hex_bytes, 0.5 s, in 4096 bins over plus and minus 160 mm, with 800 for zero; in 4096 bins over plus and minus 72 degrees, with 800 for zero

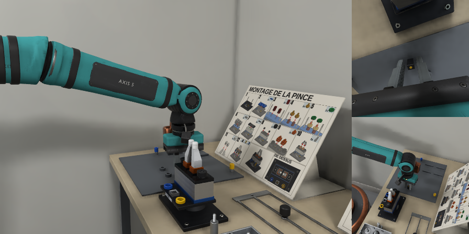R 20 331 808, 0 100 0, -96 0 -29, 27. Camera 364, 0 19 98, 100 1 0

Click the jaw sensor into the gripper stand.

8087FC802800800800FFF
